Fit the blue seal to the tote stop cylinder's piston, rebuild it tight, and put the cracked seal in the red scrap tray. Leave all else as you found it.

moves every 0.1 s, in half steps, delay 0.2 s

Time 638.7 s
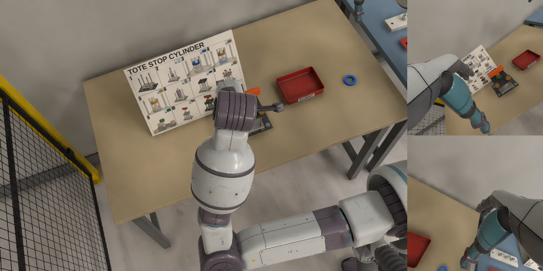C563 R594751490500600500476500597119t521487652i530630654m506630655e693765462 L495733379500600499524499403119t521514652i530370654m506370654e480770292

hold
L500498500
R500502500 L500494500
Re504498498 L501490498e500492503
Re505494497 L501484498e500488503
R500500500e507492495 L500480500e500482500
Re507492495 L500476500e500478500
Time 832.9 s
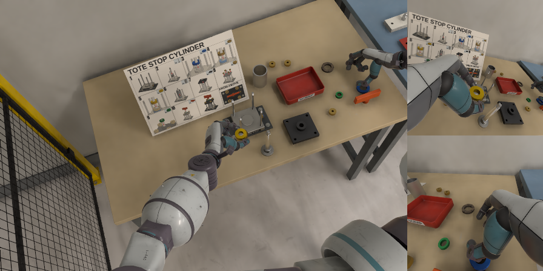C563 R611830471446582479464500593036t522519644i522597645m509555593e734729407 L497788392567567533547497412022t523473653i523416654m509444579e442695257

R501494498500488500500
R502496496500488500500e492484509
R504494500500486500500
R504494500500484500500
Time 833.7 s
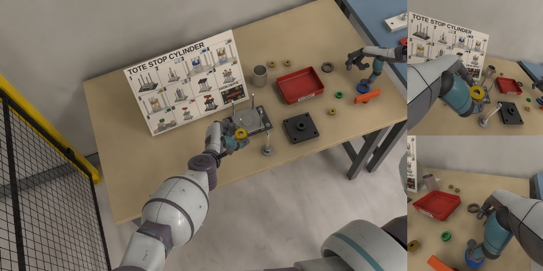C563 R613828470452582469447500585037t522519642i523597643m509555593e733728407 L497788392567567533547497412022t522473653i523416654m509444579e442695257

R510496491499466502500
R510498491499464502500
R511500489500464500500
R509500489498464499500e479506519
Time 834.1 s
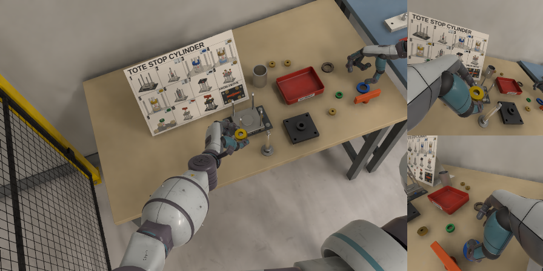C563 R615827468461582458427500568037t522518642i523597643m509555593e732731408 L497788392567567533547497412022t521473653i523416654m509444579e442695257

R509500489498466499500e475502524
R511502489500466500500
R509506489500464500500
R508508491498464499500
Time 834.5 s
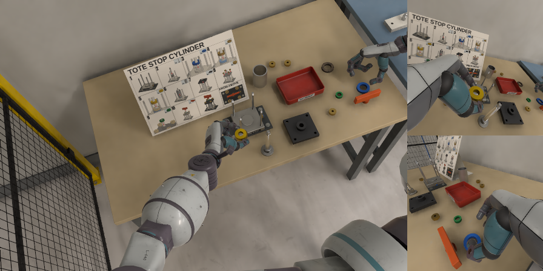C563 R617827465471582450413500550037t522518642i523597643m509555593e728732412 L497788392567567533547497412022t521473653i523416654m509444579e442695257

R506514492498464499500
R505516493499468497500
R502510496499480497500
hold
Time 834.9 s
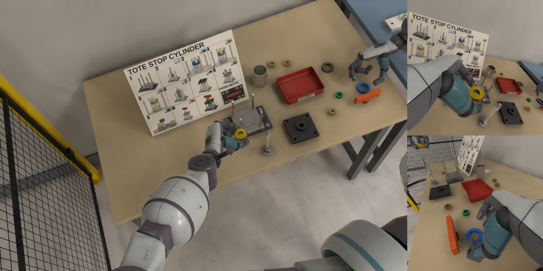C563 R620830463485582445403499526037t522518642i523597643m509555593e721735417 L497788392567567533547497412022t521473653i523416654m509444579e442695257

R500500500500498500500
hold
hold
R500518500
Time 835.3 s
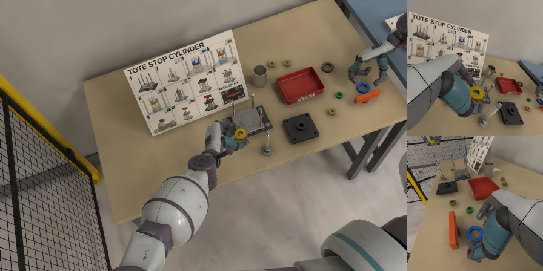C563 R620830462489582444402500520037t522518642i523597643m509555593e719736418 L497788391567567533547497412022t521473653i523416654m509444579e442695257

R498532499
R500534500 Lt503476494
R500524500
hold
